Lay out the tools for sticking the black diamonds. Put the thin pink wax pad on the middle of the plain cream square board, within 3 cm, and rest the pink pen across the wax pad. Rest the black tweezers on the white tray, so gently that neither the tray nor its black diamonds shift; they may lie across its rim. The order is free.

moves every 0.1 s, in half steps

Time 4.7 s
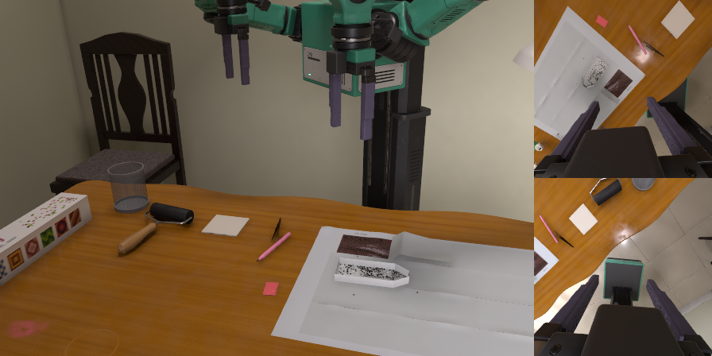C523 R477563540500600500455500589080e465526607 L531573465500600500454500589080e599508498

R501498504 L500498502
L500498500
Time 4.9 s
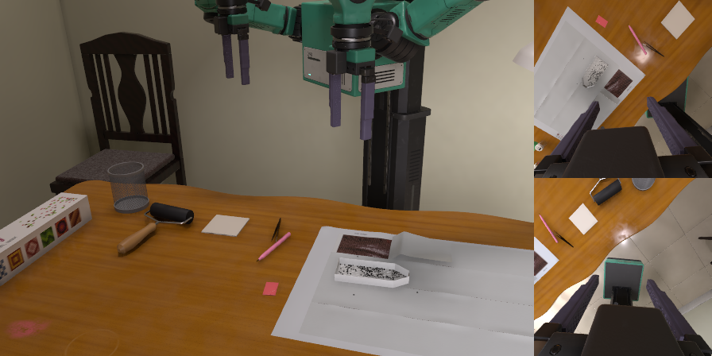C523 R477563540500600500455500589080e465526607 L531573465500600500454500589080e599508497

L499502492498494502500e500510492
L495508474497486507500e503522485
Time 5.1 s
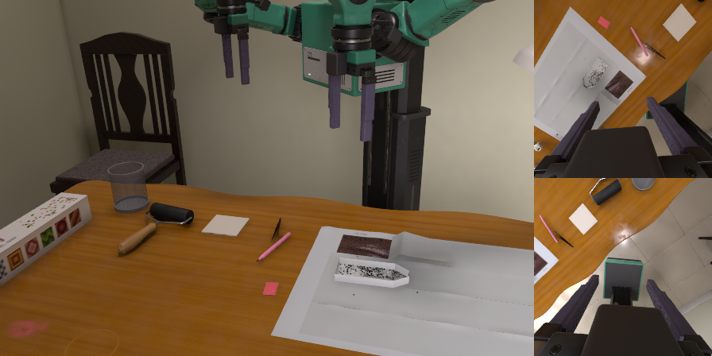C523 R477563540500600500455500589080e465526607 L531573464499600500453500588080e599509497

L492518457496478511500e501536475
L487528441496470513500e500552467
